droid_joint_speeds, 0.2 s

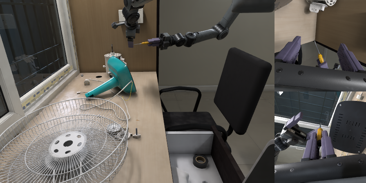R joints 26 18 -64 93 8 -4 -81, 521 143 260, 62 79 0, 30 -23 -93, 12. L joints 78 66 -90 99 -35 13 -29, 581 256 297, 42 -62 -66, 25 -62 74, 86. Torso joints 487. Base. Camera -49 1216 461, 49 -78 -40, -85 -52 -3

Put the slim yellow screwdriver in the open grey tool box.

[0.12, 0.06, -0.28, -0.01, 0.30, 0.09, -0.92, 1.00, -0.23, 0.32, 0.13, 0.89, 0.25, -0.85, 0.97, 0.08, 0.000, 0.000, 0.000, 0.00]
